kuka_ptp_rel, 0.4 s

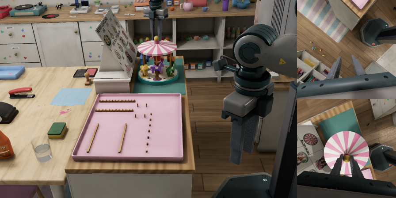R joints 34 86 -43 98 -95 81 140, 453 -635 999, 0 0 -100, -78 63 0, 29. L joints 36 87 -31 129 90 -95 170, 397 472 1095, 0 0 -100, -78 -63 0, 42. Torso joints 827. Base. Camera 647 1000 1570, -7 -86 -50, -99 11 -5

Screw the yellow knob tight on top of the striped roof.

R: PTP_REL {A1 -0.10, A2 -0.02, A3 0.10, A4 -0.03, A5 0.00, A6 -0.01, A7 1.79}
R: GRIP(0.0)
